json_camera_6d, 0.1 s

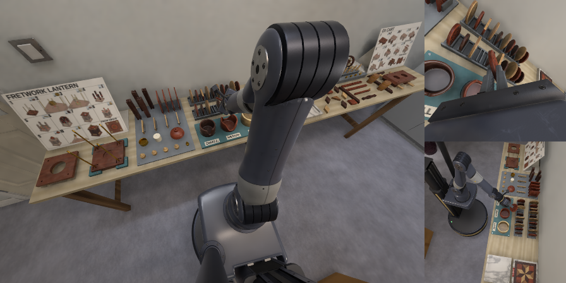R 58 -213 745, -13 -32 94, 42 -88 -24, 8. Base. Head -12 57. Camera 1486, 0 -54 -84
{"arm": {"position": [0.058, -0.213, 0.745], "rotation": [-0.901, -0.361, -0.242, 0.416, -0.878, -0.238], "gripper": 0.008}, "base": [0.000, 0.000, 0.000], "head": [-0.202, 1.001]}

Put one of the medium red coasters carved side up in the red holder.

{"arm": {"position": [0.067, -0.201, 0.741], "rotation": [-0.943, -0.231, -0.240, 0.301, -0.899, -0.317], "gripper": 0.000}, "base": [0.000, 0.000, 0.000], "head": [-0.203, 1.001]}
